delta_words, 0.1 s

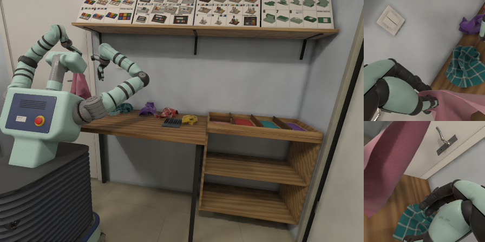R -532 78 1221, 0 100 0, -59 0 80, 42, tips 13 12 104, 18 67 105, 3 67 105. L -700 -11 1258, 0 100 1, -40 1 -92, 0, tips 16 -36 105, 18 -44 106, 4 -33 102. Base. Camera 1158, 2 27 96, 100 -6 0

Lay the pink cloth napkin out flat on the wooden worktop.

R right 26 up 4 near 7 cw 1 tipleft 1 open 6t500497500i500503500m500501500 L right 0t500480491i497518492m500502499 B500500500
